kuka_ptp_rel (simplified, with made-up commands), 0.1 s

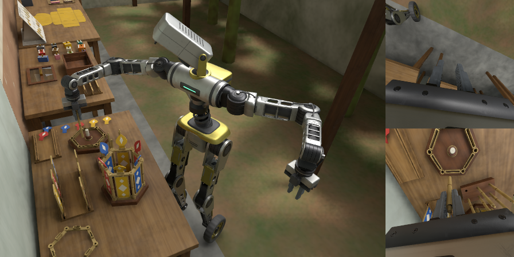R joints 51 71 -45 84 78 -97 -56, 430 -480 250, -1 0 -100, -89 45 1, 11. L joints 81 113 -73 94 94 -98 -33, 218 612 342, 0 0 -100, 26 97 0, 27. Torso joints 474. Base. Camera 1058 740 1233, -62 -46 -63, -63 77 5

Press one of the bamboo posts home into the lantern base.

R: PTP_REL {A1 0.99, A2 -0.59, A3 0.10, A4 -4.32, A5 -0.86, A6 -0.09, A7 -3.82}
R: GRIP(0.0)
